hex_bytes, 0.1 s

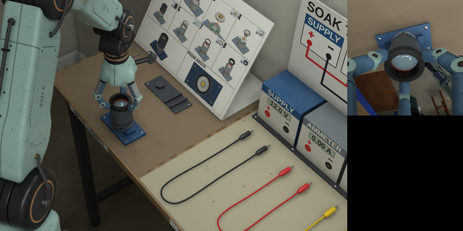R -132 1068 1037, 0 100 0, -11 0 -99, 54, tips 0 -35 146, 29 17 146, -31 17 146. Base. Camera 1169, 0 73 68, 100 0 0

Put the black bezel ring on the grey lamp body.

7FA8028008028007BBA058007D280783482080D7C582180D800800800
